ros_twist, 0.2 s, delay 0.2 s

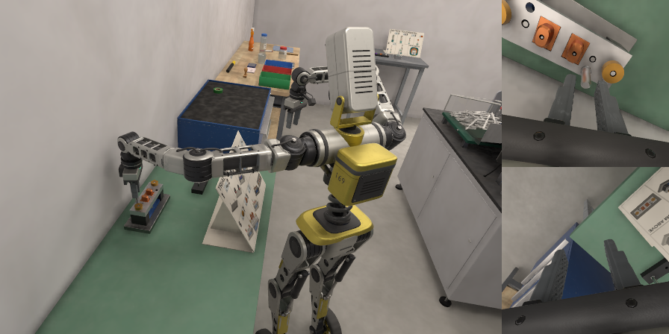R 365 5 302, 0 0 -100, -42 91 0, 44. L 306 680 135, 0 0 -100, -95 31 0, 24. Base. Camera -703 766 910, 73 -40 -55, -42 -90 9

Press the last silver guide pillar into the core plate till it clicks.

right_twist: {linear: {x: 0.000, y: 0.000, z: 0.000}, angular: {x: 0.00, y: 0.00, z: 0.00}}
right_gripper: {position: 0.044}
left_twist: {linear: {x: 0.117, y: -0.168, z: -0.014}, angular: {x: 0.00, y: 0.00, z: 0.00}}
left_gripper: {position: 0.042}
cmd_vel: {linear: {x: 0.000, y: 0.000}, angular: {z: 0.00}}
